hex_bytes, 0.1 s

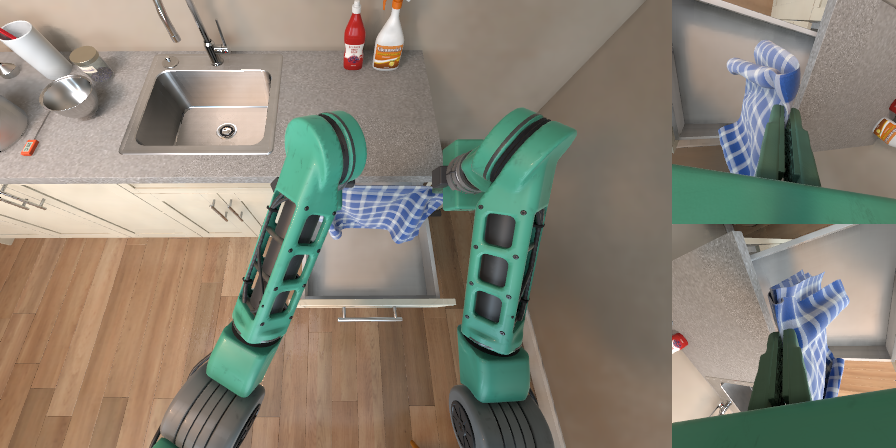R 214 465 263, 0 94 34, 0 34 -94, 2. L -14 465 264, 0 94 34, 1 -34 94, 3. Base. Head 0 69. Camera 868, 0 93 36, 100 0 0

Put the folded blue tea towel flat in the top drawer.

7FF83588F800800800F558007CB890800800800F46800800800800800
